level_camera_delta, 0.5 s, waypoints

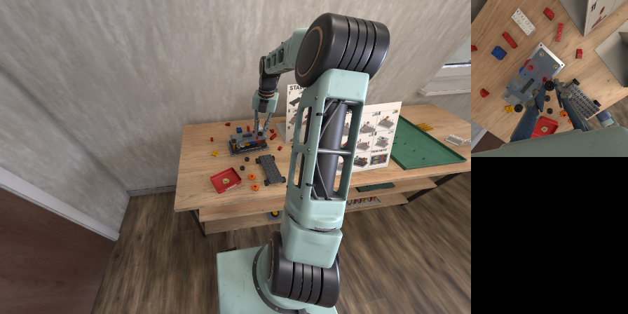R 121 475 599, 0 100 0, 95 0 -31, 23. Base. Head -8 48. Camera 604, 0 74 67, 100 0 0

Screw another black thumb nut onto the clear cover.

R517500559500468500487 E501499
